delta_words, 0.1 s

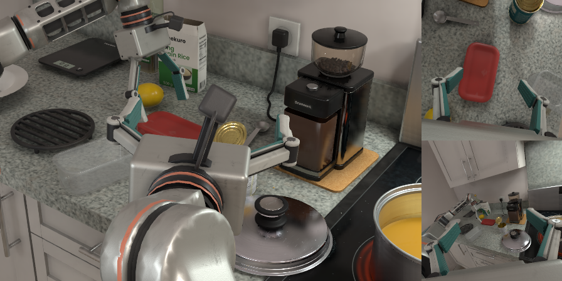R 3 331 638, 10 7 99, 99 6 -11, 144. L -89 637 1263, 27 94 -21, -58 -2 -82, 125. Camera 720, 1 49 87, 100 -2 0

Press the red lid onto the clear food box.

R right 0 tipaway 0 L right 24 down 14 away 22 tipaway 1
